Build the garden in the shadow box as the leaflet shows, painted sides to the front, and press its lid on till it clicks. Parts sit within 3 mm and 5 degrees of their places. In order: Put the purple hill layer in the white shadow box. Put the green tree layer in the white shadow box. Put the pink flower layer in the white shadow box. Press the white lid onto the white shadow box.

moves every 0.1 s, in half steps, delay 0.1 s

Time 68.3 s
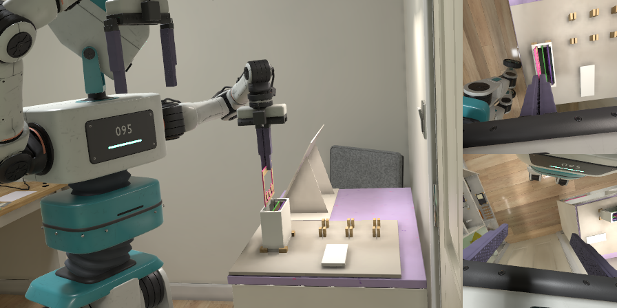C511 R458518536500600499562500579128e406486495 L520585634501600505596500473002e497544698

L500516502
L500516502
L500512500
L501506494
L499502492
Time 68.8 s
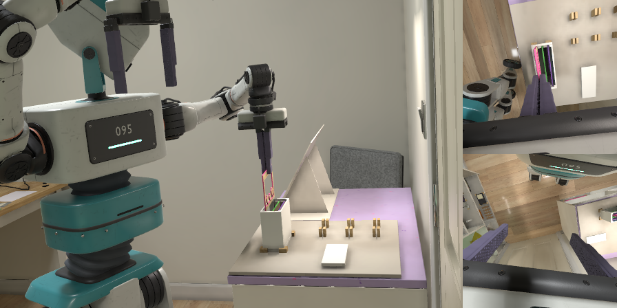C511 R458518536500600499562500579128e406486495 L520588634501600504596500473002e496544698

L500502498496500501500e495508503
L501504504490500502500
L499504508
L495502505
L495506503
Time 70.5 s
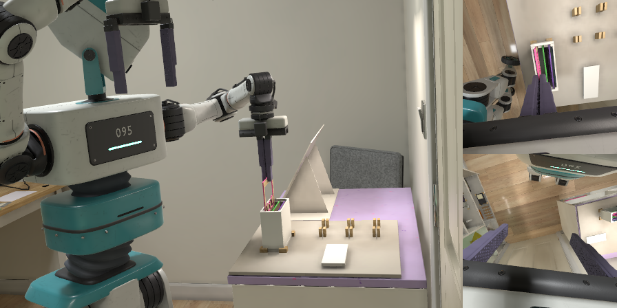C511 R458518536500600499562500579128e406486495 L520594635500600500596500473002e491545701

Re500500498 L498558498e489504506
L500558498
L500544500
L498530500500502500519
L500514500
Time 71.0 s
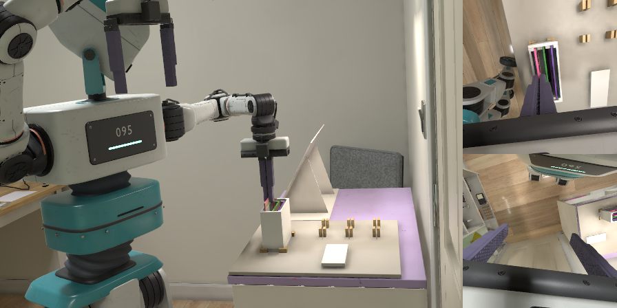C511 R458518536500600499562500579128e406486495 L520609634500600500596500473002e488545703

hold
L500500500
hold
hold
hold
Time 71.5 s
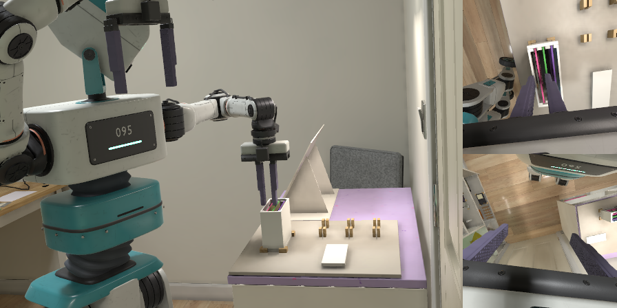C511 R458518536500600499562500579128e406486495 L519611634500600500596500473021e488545703

hold
L500490500
L505478497500500500540
L521476479500500500540
L538480459500500500540
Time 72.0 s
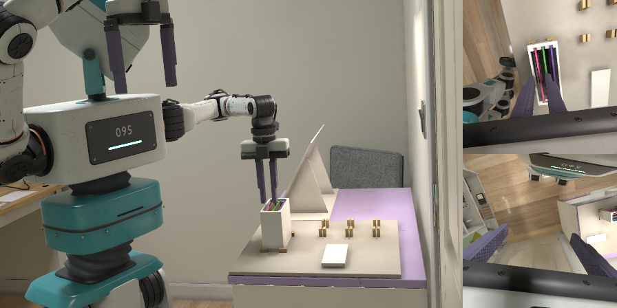C511 R458518536500600499562500579128e406486495 L520608634500600500596500473021e489545702

L555490441500500500540
L567498433500498500538
L571500432
L571500432e568496433
L571502430
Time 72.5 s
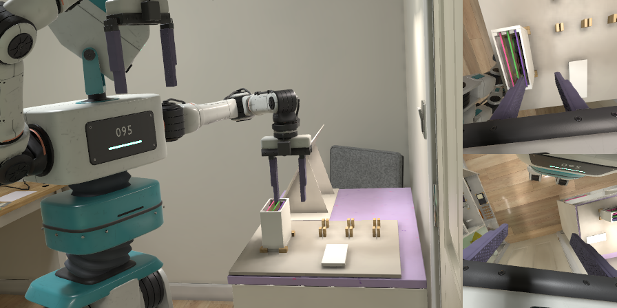C511 R458518536500600499562500579128e406486495 L535606619500600500596501473061e509545688

L571506430
Re500502502 L567520431e547502430
L562536436
L549560455
L532582472
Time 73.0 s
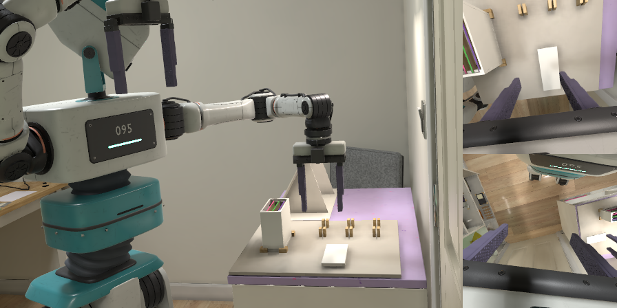C511 R458518536500600499562500579128e406485495 L553610600499600501596501473080e524545668

L518586487
L507578497
L502556500
L500534502
L500516502
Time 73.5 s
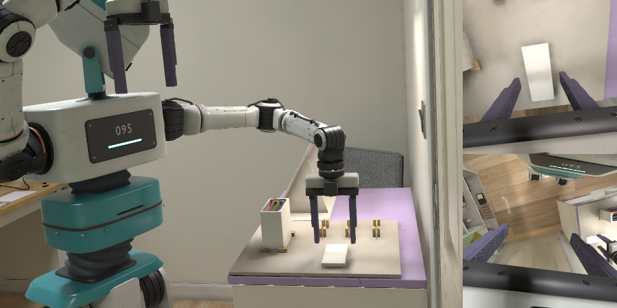C511 R458518536500600499562500579128e406485495 L558630596500600500596500473080e526552663

hold
hold
hold
L498512500
L496524499e503500496
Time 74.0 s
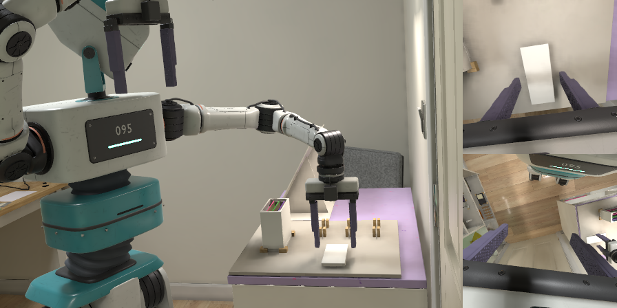C511 R458518536500600499562500579128e406485495 L558632596500600500596500473080e526552663

L496528499
L498524500
L498516500
hold
hold
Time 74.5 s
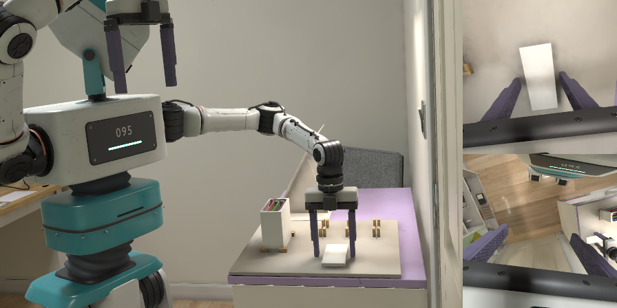C511 R458518536500600499562500579128e406486495 L557638596500600500596500473080e526553662

L500500500500500500460
L500500500500500500460
L500500500500500500460
L500500500500500500460
L500500500500500500490
L500500500500500500490
L500498500500500500490
L502490500
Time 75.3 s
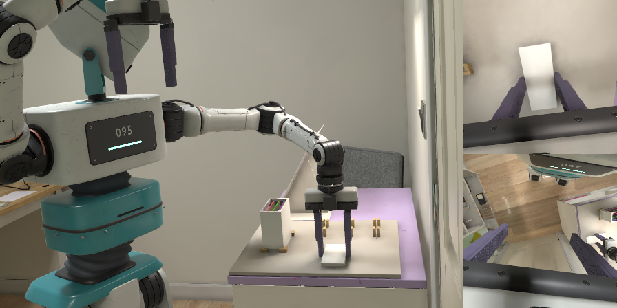C511 R458518536500600499562500579128e406486495 L557638596500600500596500473057e526553662

L502476500
L500458500
L500446500
L500454500
L498470500
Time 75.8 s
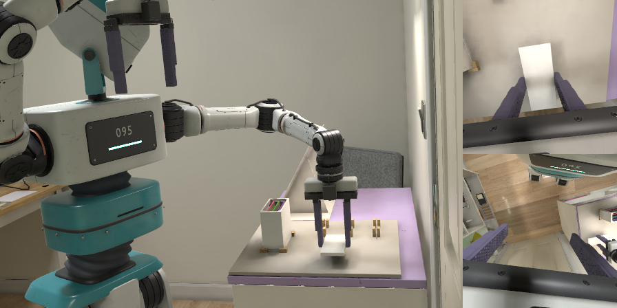C511 R458518536500600499562500579128e406486495 L557630596500600500596500473057e526551664

L500484498
L500494500
hold
hold
L500488500
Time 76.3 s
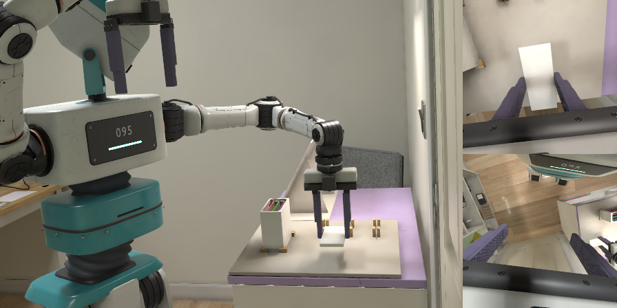C511 R458518536500600499562500579128e406486495 L557625596500600500596500473057e526550664

L498474500
L495448503
L490428511
L476420527500500502500
L461426543499500504500e477476543
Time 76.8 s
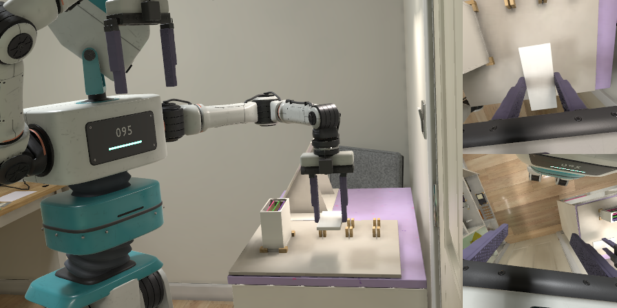C511 R458518536500600500562500579128e406486495 L555613598500600500596500473057e525547666

L447448559499500506500
L435472569499500506500
L430490575501500506500
L428496576501500508500
L428500576501500508500
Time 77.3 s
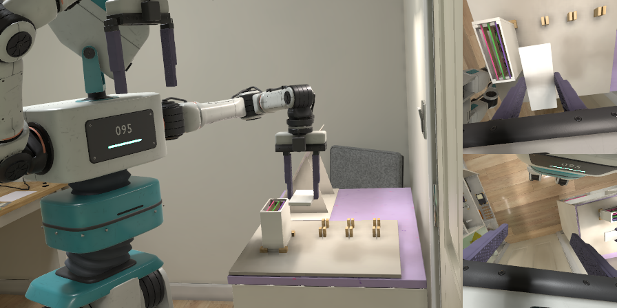C511 R458518536500600500562500579128e406486495 L539603615497600499596503473057e514544683

L430500575499502506500
L438502566499502506500e429506556
L450508551499500506500
L471516530
L488520514
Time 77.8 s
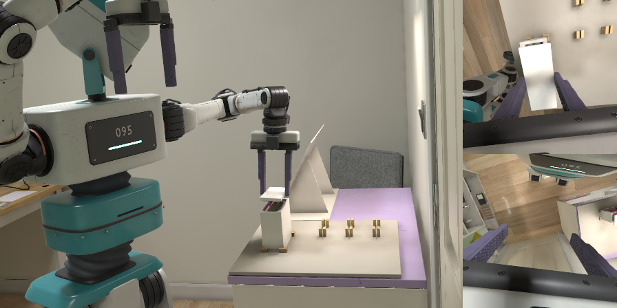C511 R458518536500600500562500579128e406486495 L523604632492600498596507473057e495545699

hold
L500504500
hold
hold
L500508500
L500514498
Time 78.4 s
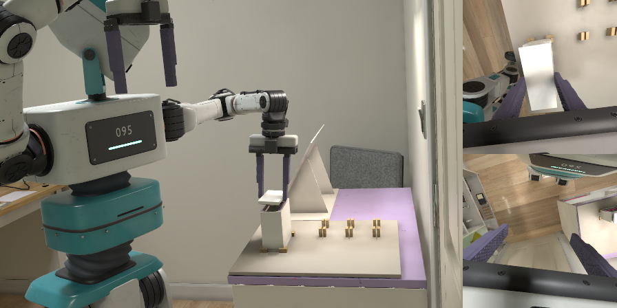C511 R458518536500600499562500579128e406486495 L522606633492600498596507473057e492545700

L500514500
L502510500
L508504503
L511502506
L508502503501500494500
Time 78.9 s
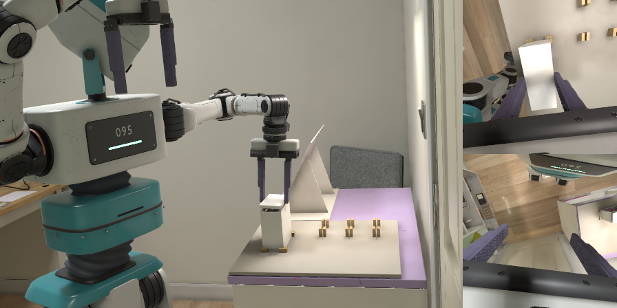C511 R458518536500600499562500579128e406486495 L523609634492600498596507473057e492545700

L502504500502500488500
L498504500504500488500
L498504498503500490500
L498506498
L496510499
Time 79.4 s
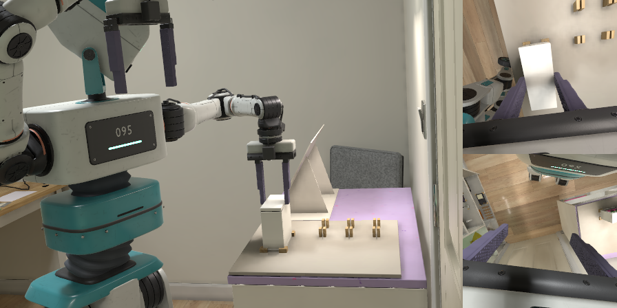C511 R458518536500600499562500579128e406486495 L524610634500600500596500473057e491544701

L496514499
L498518500
L498518500
hold
L498512500
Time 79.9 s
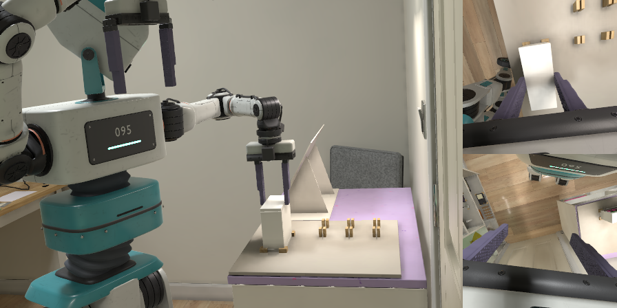C511 R458518536500600499562500579128e406486495 L524610634501600500596499473057e491544701

L496504499
L496496497
L496490497
hold
L500494500
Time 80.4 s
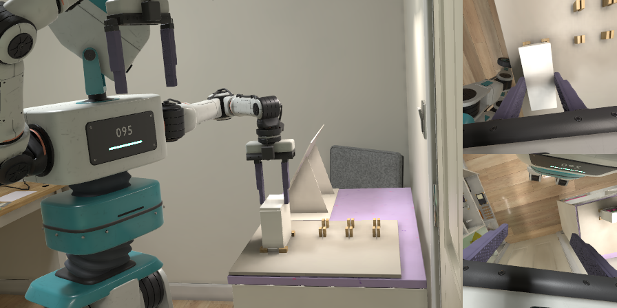C511 R459518536500600499562500579128e406486495 L523610633501600501596500473057e491544701

L500496500
hold
hold
L498500500
L498506500498500500522
L500508500
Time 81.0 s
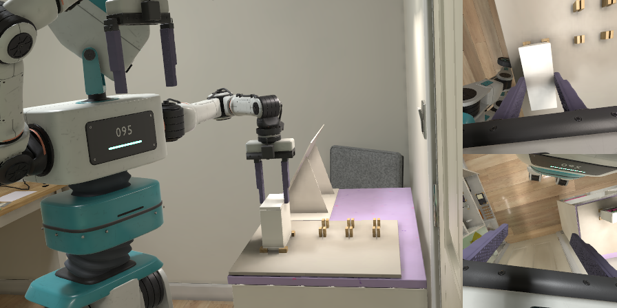C511 R458518536500600499562500579128e406486495 L523609634501600500596500473057e491544701

hold
hold
hold
L500492500
L500480500
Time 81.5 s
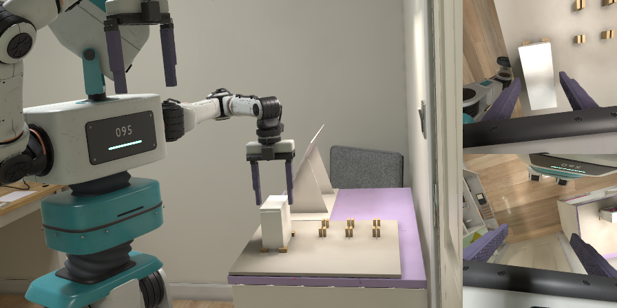C511 R458518536500600499562500579128e406486495 L523610634500600500596499473079e490544701

L500456502e506508499
L499430508
L499420520
L499420534
L499434534
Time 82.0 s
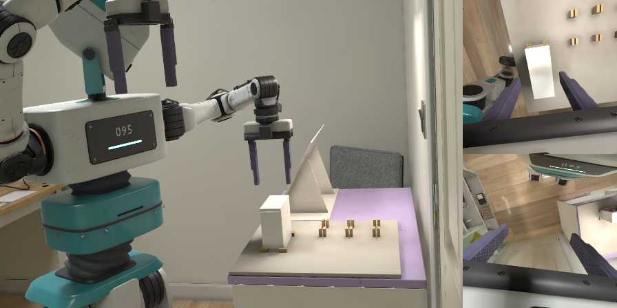C511 R458518536500600499562500579128e406486495 L523594637501600499596499473079e490545702

L498456526
L500478516
hold
hold
L500500500
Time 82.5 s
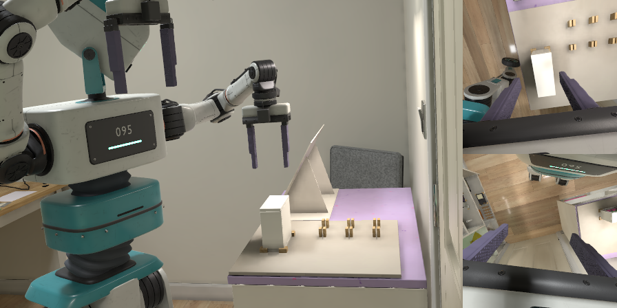C511 R458518536500600499562500579128e406486495 L523586641501600499596499473079e488546703

hold
hold
hold
hold
hold
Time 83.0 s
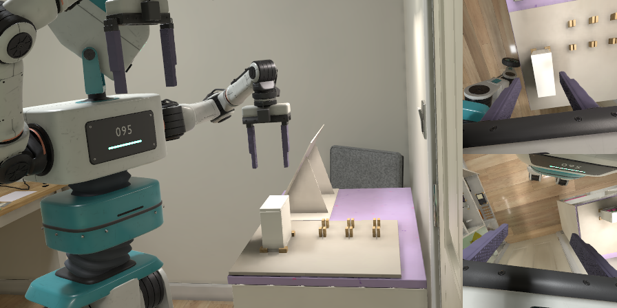C511 R458518536500600499562500579128e406486495 L523586641500600499596499473079e488545703

hold
hold
hold
hold
hold
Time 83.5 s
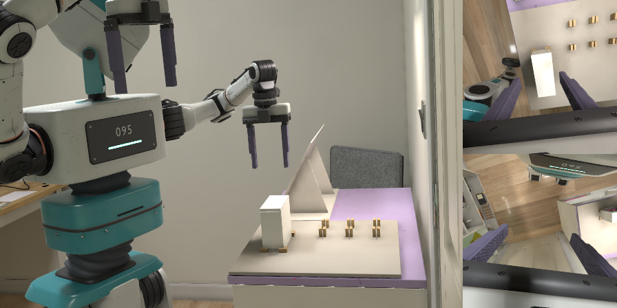C511 R458518536500600499562500579128e406486495 L523586641500600499596499473079e488545703

done
